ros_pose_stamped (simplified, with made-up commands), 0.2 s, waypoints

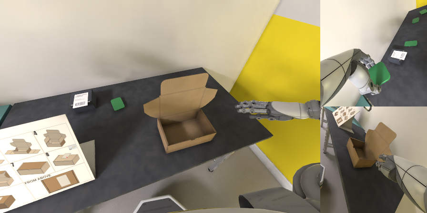R 369 -474 1003, 11 13 -98, 63 76 17, 39, tips 30 105 101, 29 155 105, 5 166 110, -19 156 105. L 602 597 1192, 0 -1 -100, -92 39 0, 60, tips 12 -11 134, 25 -87 135, 7 -87 135, -11 -89 131. Base. Camera 134 -6 1453, 66 -10 -75, -15 -99 1
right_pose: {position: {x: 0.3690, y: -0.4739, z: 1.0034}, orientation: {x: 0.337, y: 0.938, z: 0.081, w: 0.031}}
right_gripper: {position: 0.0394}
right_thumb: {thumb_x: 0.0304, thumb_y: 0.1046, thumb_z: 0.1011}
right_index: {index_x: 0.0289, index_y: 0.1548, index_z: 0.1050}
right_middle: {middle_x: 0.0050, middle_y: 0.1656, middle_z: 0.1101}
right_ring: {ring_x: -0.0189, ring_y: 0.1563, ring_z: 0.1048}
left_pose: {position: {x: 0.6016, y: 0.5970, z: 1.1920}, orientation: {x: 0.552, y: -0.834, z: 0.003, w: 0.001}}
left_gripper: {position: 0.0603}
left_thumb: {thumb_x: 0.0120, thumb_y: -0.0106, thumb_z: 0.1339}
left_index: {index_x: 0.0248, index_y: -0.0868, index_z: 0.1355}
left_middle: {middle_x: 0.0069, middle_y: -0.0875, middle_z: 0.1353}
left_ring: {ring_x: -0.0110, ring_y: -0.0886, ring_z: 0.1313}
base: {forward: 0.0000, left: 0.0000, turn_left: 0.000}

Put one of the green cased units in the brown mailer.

right_pose: {position: {x: 0.3675, y: -0.4770, z: 1.0024}, orientation: {x: 0.336, y: 0.938, z: 0.082, w: 0.030}}
right_gripper: {position: 0.0392}
right_thumb: {thumb_x: 0.0306, thumb_y: 0.1045, thumb_z: 0.1012}
right_index: {index_x: 0.0289, index_y: 0.1549, index_z: 0.1048}
right_middle: {middle_x: 0.0051, middle_y: 0.1653, middle_z: 0.1103}
right_ring: {ring_x: -0.0189, ring_y: 0.1563, ring_z: 0.1054}
left_pose: {position: {x: 0.5999, y: 0.5932, z: 1.1954}, orientation: {x: 0.552, y: -0.834, z: 0.002, w: -0.002}}
left_gripper: {position: 0.0453}
left_thumb: {thumb_x: 0.0131, thumb_y: -0.0412, thumb_z: 0.1289}
left_index: {index_x: 0.0236, index_y: -0.0696, index_z: 0.1332}
left_middle: {middle_x: 0.0066, middle_y: -0.0782, middle_z: 0.1341}
left_ring: {ring_x: -0.0110, ring_y: -0.0842, ring_z: 0.1304}
base: {forward: -0.0136, left: -0.0462, turn_left: 0.096}
